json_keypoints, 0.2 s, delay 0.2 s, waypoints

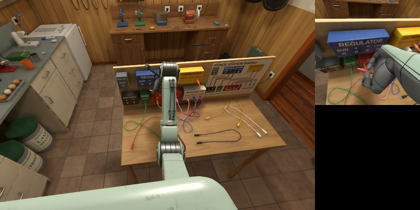R 98 692 272, -44 2 -90, 54 80 -25, 0, tips 23 41 128, 25 67 131, 8 54 78, -13 51 70. Base. Head 83 48. Camera 40 79 847, 8 66 -74, 99 -12 0
{"arm": {"points": [151.8, 690.0, 379.1, 93.1, 684.1, 274.1, 103.9, 700.1, 269.1], "thumb": [23.1, 41.3, 128.3], "index": [24.6, 66.8, 130.7], "middle": [8.3, 53.7, 78.0], "ring": [-13.5, 50.5, 69.9]}, "base": [0.0, 0.0, 0.000], "head": [1.452, 0.839]}

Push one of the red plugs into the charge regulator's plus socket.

{"arm": {"points": [147.2, 686.7, 379.9, 91.3, 685.4, 273.2, 103.1, 700.9, 268.7], "thumb": [23.3, 44.7, 126.6], "index": [24.6, 63.5, 128.9], "middle": [8.3, 53.8, 78.1], "ring": [-13.5, 50.5, 70.0]}, "base": [-0.3, 0.0, 0.001]}
